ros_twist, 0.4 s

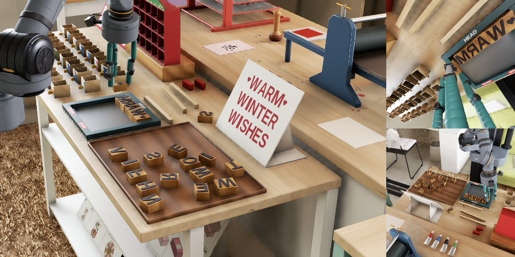R 476 180 77, 0 21 -98, -1 -98 -21, 47. Base. Camera -115 -1456 766, 41 80 -44, 89 -45 1

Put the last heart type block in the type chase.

twist: {linear: {x: 0.001, y: 0.002, z: -0.012}, angular: {x: 0.00, y: 0.00, z: 0.02}}
gripper: {position: 0.038}
cmd_vel: {linear: {x: 0.000, y: 0.000}, angular: {z: 0.000}}
